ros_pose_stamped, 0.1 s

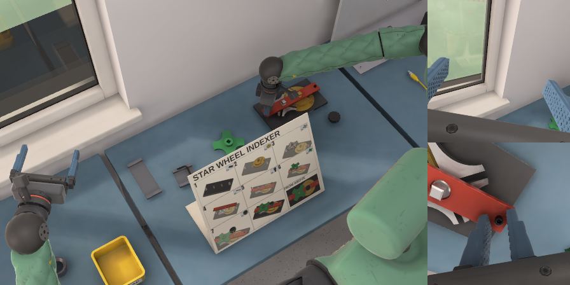R 774 -197 57, 0 0 -100, -67 74 0, 20. L 660 534 537, 82 -57 -7, -57 -81 -10, 110. Base. Camera -133 554 1647, 47 -27 -84, -52 -85 -1
right_pose: {position: {x: 0.7737, y: -0.1969, z: 0.0566}, orientation: {x: -0.362, y: 0.932, z: 0.001, w: 0.002}}
right_gripper: {position: 0.0197}
left_pose: {position: {x: 0.6603, y: 0.5336, z: 0.5372}, orientation: {x: 0.686, y: -0.253, z: 0.660, w: 0.170}}
left_gripper: {position: 0.1100}
base: {forward: 0.0000, left: 0.0000, turn_left: 0.000}

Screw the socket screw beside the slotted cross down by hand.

right_pose: {position: {x: 0.7741, y: -0.1961, z: 0.0560}, orientation: {x: -0.381, y: 0.925, z: 0.000, w: 0.004}}
left_pose: {position: {x: 0.6604, y: 0.5335, z: 0.5373}, orientation: {x: 0.687, y: -0.253, z: 0.660, w: 0.170}}
